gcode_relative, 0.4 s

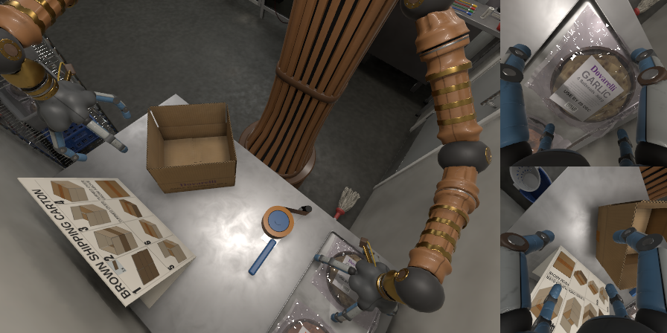R 805 -315 1116, -14 15 -98, 4 99 14, 149, tips 0 -84 179, 84 0 179, 0 84 179, -85 0 179. L 699 543 931, -1 1 -100, -100 5 1, 195, tips 0 118 175, 125 0 171, 0 -112 179, -125 0 171. Base. Camera 904 208 1700, -41 -18 -89, -56 82 9

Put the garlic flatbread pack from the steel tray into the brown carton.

T1 G91 G1 X-0.4 Y0.3 Z0.3 A0.0 B0.0 C0.0 S149.2
T2 G91 G1 X-16.8 Y6.2 Z6.1
